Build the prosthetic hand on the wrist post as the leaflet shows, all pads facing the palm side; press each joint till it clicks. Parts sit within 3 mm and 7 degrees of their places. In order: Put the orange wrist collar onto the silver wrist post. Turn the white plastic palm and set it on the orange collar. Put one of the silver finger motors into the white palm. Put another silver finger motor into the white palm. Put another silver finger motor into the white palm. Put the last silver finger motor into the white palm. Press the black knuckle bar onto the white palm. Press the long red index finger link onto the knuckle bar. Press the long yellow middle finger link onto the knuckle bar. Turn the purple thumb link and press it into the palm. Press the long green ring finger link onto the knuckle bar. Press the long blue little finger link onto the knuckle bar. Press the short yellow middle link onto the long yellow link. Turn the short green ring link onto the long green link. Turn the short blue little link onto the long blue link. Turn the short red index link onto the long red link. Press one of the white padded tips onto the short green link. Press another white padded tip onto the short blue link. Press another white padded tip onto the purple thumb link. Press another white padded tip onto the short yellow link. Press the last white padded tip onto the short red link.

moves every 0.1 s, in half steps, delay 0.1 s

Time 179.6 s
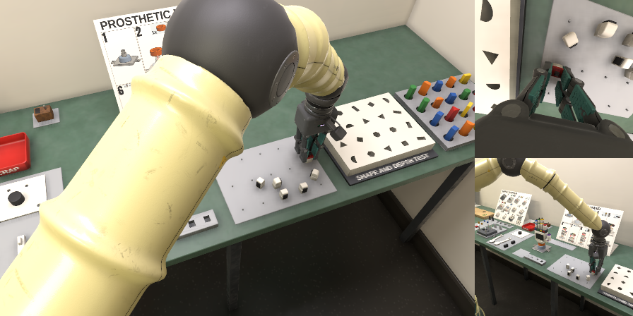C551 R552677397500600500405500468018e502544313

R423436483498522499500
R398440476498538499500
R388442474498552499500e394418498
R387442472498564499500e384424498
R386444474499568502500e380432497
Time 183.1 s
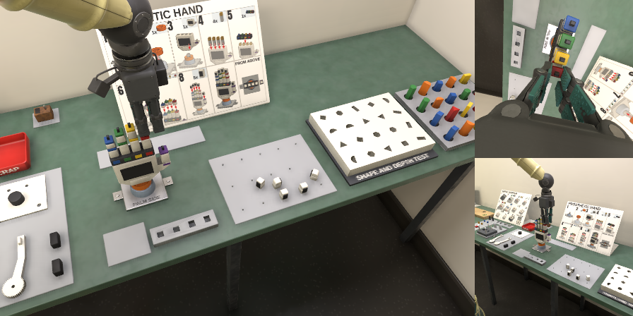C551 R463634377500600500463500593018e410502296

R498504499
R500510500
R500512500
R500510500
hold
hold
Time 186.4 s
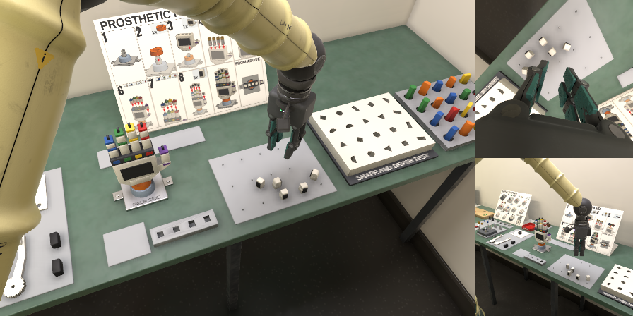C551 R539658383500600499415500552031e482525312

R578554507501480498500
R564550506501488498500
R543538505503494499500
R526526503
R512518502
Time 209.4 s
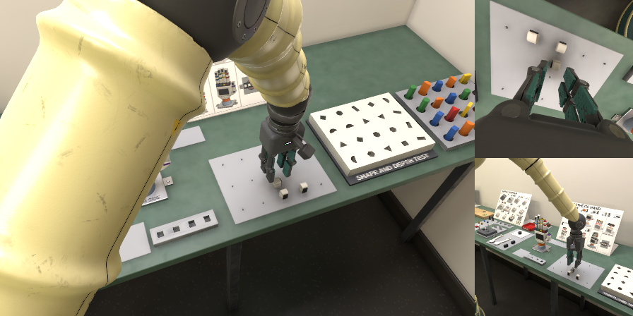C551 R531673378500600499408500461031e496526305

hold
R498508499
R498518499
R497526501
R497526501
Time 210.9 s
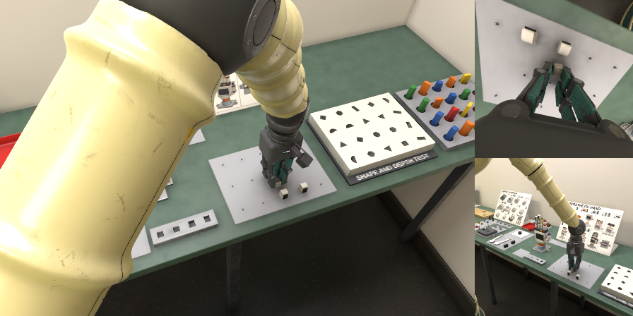C551 R531680378500600500408500461018e497531308

hold
R492486499
R481472500500502500500
R458454500500514500500
R434444500500532500500
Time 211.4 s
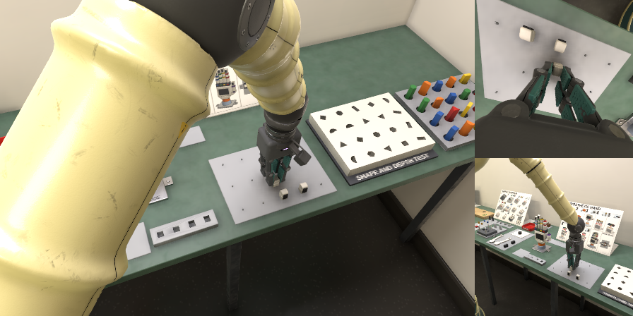C551 R527675378500600500407500465018e493526306

R415440501498556499500
R408442501498576499500e375450516
R408444503498586499500
R410444501500588500500
R411444500500588500500
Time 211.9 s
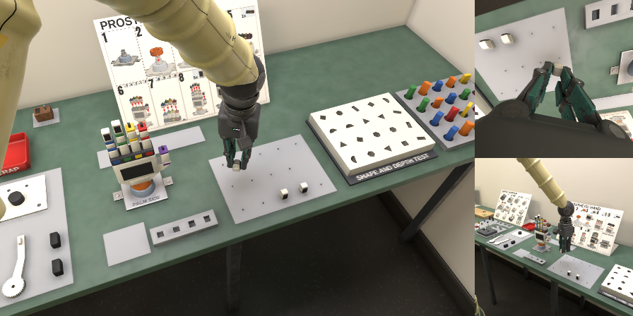C551 R503660379500600500405500531018e462513308

R411444500499588502500
R405444504499586502500
R408446503499584502500
R414452503500568500500
R423464500500548500500e398498487
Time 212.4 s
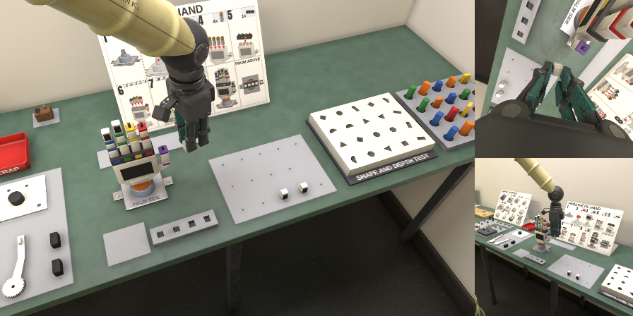C551 R479645379500600501453500588018e427507305

R442486500499526502500e433504493
R461504501e468506499
R483514500e492506504
R494512500500500500500e501504504
R498506499
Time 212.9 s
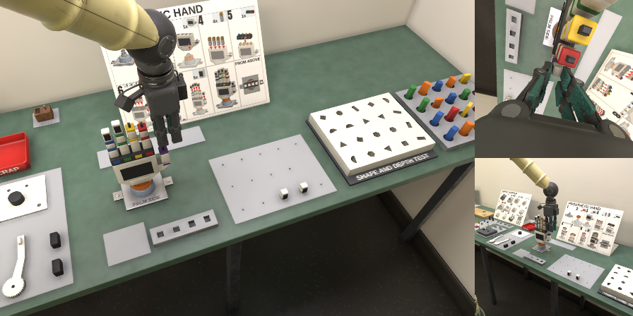C551 R470645379500600500463500593018e417508305

hold
hold
hold
R503500499
hold
hold
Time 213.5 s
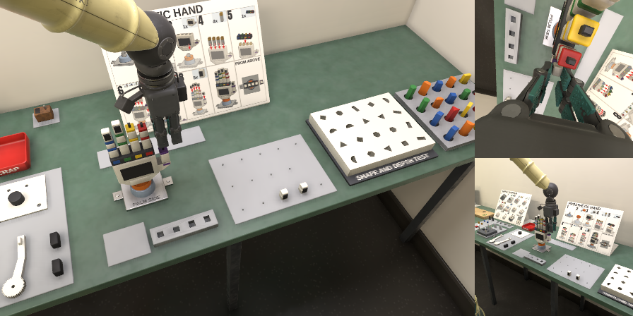C551 R470646379500600500463500593018e417508305

hold
R498502499
R498506499
R500510500
R500510500
R500508500
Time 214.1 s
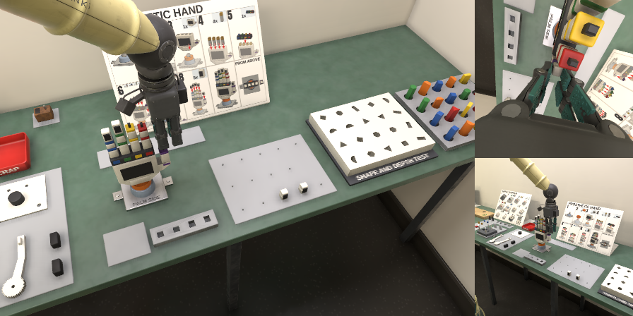C551 R470648379500600500463500593018e418509306

R501508498
hold
hold
hold
R498508499
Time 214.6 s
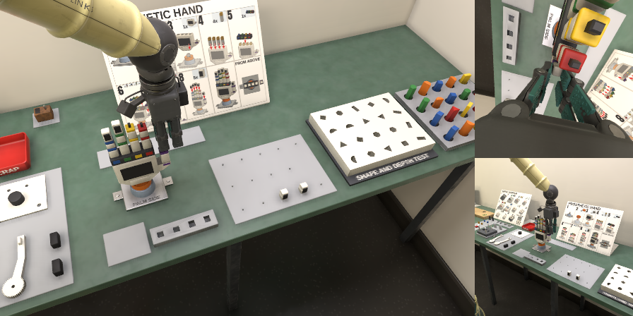C551 R470648379500600501464499593018e419509306

R498514499
R500516500
R501516498
R498510499
hold
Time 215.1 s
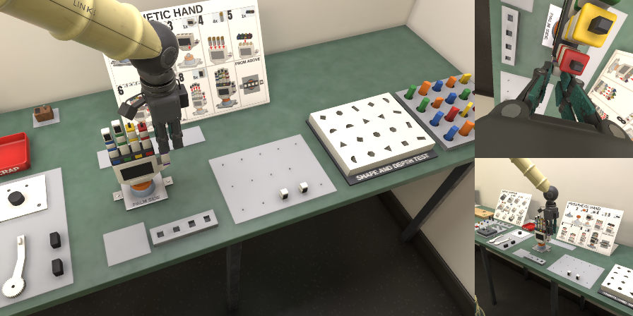C551 R470650379500600501464499593018e419510307

hold
R498508499498500499514
R498504499498500499510
hold
R498494499
R499482497
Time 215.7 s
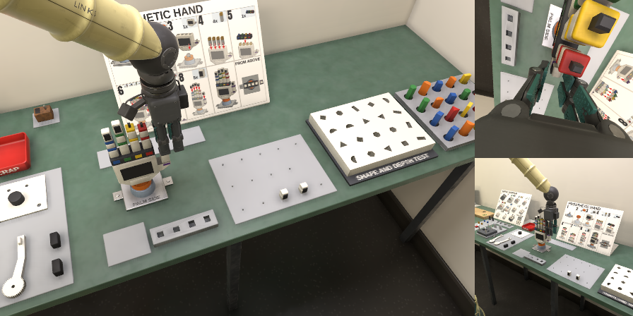C551 R470650379500600499464500593028e418510307

R503468499
R518452498
R536446496
R560470494
R579502494500500500503
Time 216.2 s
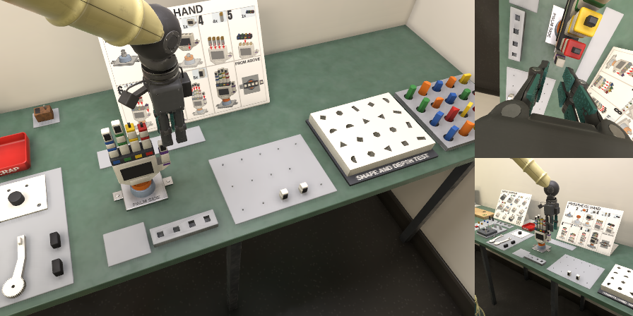C551 R475640378500600500464500593028e422506303

R593528495
R598540493e573524528
R600544489e576528530
R599544491e580530527
R603546491e583530524
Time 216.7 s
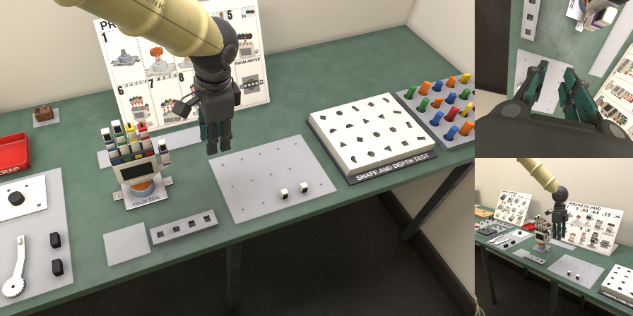C551 R501649377499600499464500593031e442512311

R603546491e582534521
R601544490e580536519
R599542491e579538516
R599544491e579542516
R598544493e578544513
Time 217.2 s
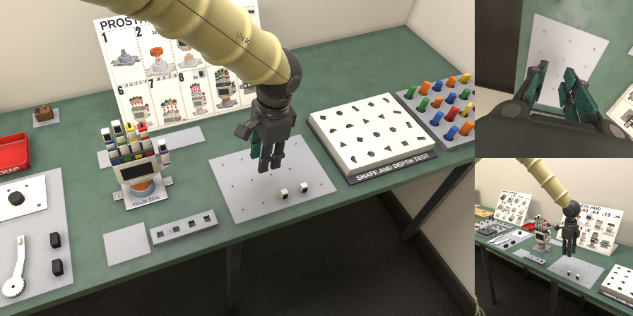C551 R529661374499600499464500593031e465522316

R592542493e573544510
R579538493e564540506
R558530493e545532504
R537522497e531524503
R520516499e516516504
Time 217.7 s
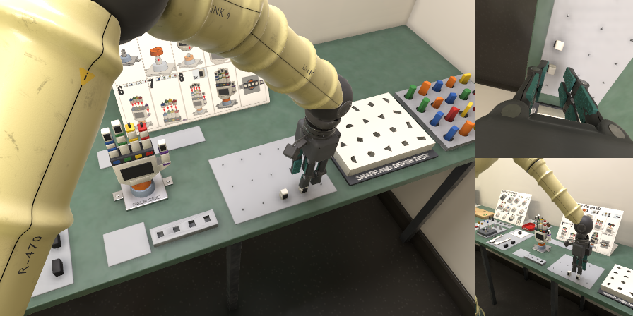C551 R550671373500600499464500593031e480532318

R507510498e508508503
Re502502501
R498500499
hold
R500498500
R497498501
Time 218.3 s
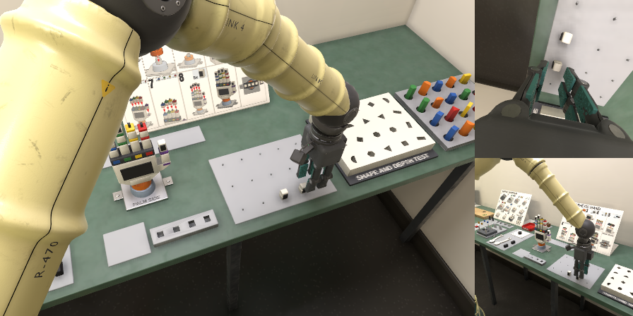C551 R552674372500600500464500593031e481534318

hold
R497504501
R500512500
R500522500
R500528500
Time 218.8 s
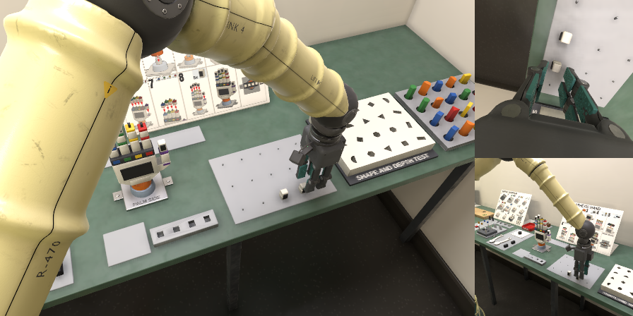C551 R552676373500600500464500593031e482535319

R498524499
R498514499
R498506499
R501502498
hold
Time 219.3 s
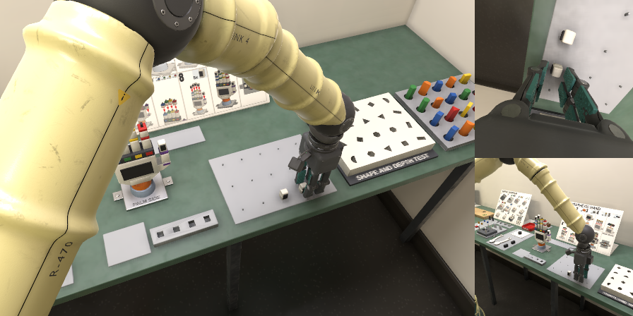C551 R552680373500600500464500593031e483538320

hold
R498498499500500500479
hold
hold
hold
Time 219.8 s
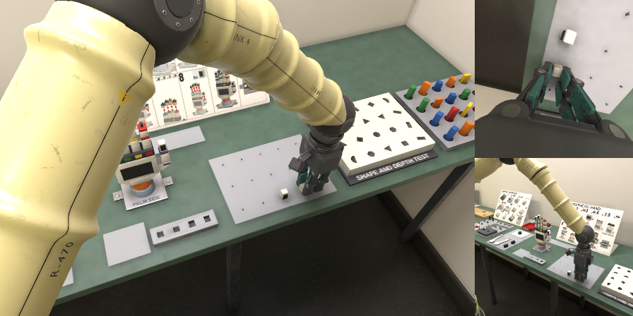C551 R552680372500600500464500593018e483538320

hold
hold
R498484499
R496468501
R487442500
R475422499
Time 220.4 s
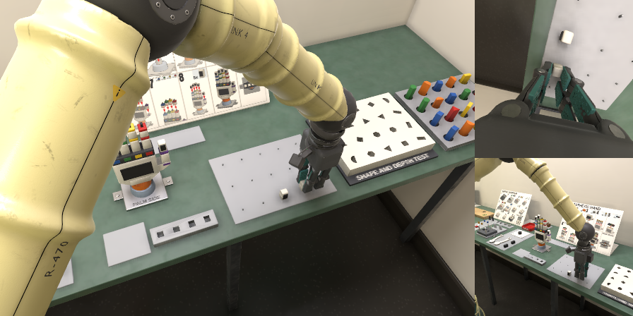C551 R551674373500600500464500593018e481533318

R451416499500500500500
R430424500e430442483
R415436499e420446486
R408444501e420452486
R404450501
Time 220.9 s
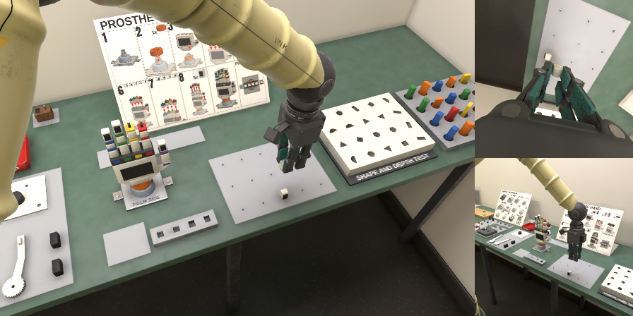C551 R532655373500600501464500593018e463518313

R404452501
R404450501
R404450501
R401450502
R401452502
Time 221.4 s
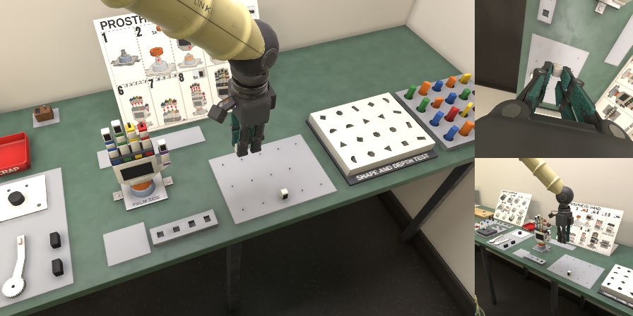C551 R507642373500600500464500593018e442507306

R404452501
R406450502e418476468
R404452501
R403452503
R406452500
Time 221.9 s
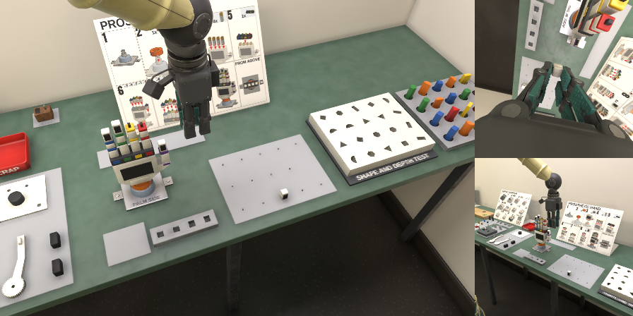C551 R481629374500600500464500593018e420500297

R406452500
R412460502
R423472502e458488470
R444492503e491486478
R463506502e504490489
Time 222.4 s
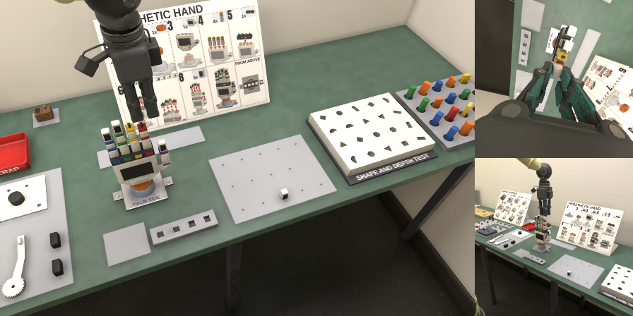C551 R459620374501600500464500593018e407496288

R483514500
R493512502
R497506501
hold
R501500498
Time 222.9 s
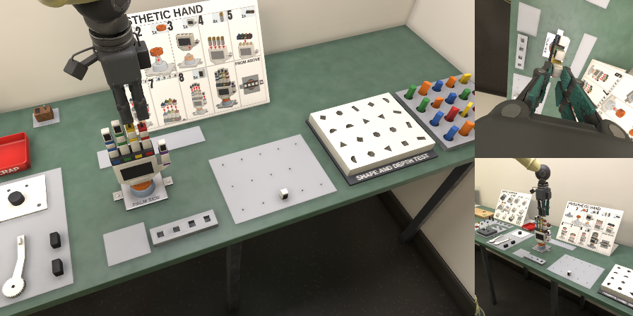C551 R457623374500600500464500593018e408496288

R501500498
hold
hold
R501504498
R500508500
R498508499
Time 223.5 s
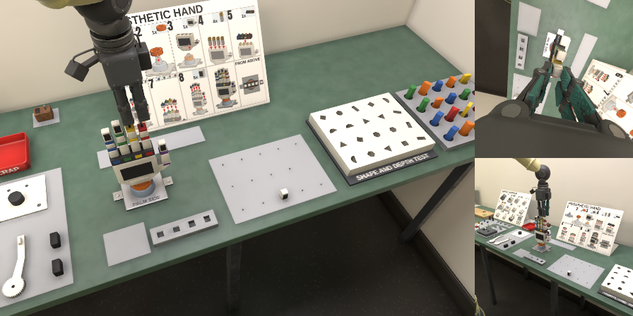C551 R457624374500600500464500593018e408497288

R498508499
R498508499
R500508500
R501508498
hold
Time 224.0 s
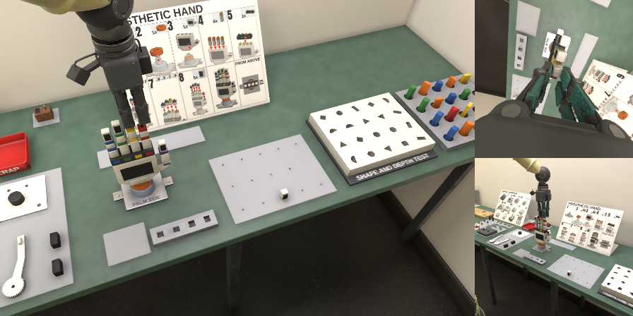C551 R457625374500600500464500593018e408497289

hold
hold
R498508499
R498512499
R501516498
R501516498
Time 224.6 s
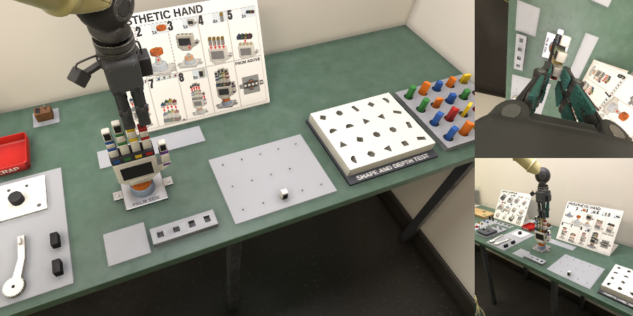C551 R457627374500600500464500593018e409498290

R498512499
hold
hold
R498508499499500497515
R498504499501500498510
hold
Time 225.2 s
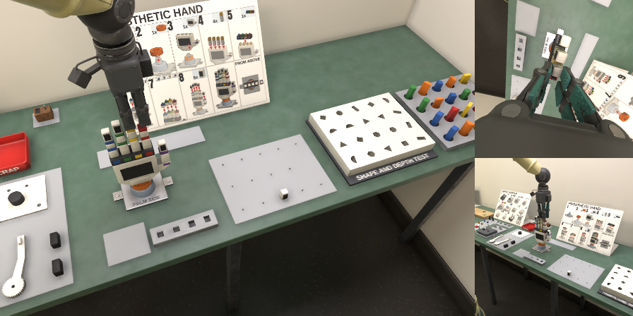C551 R457627374500600500464500593025e408498290

R500494500500500500500
R501482498
R503468499
R513456498
R529454496
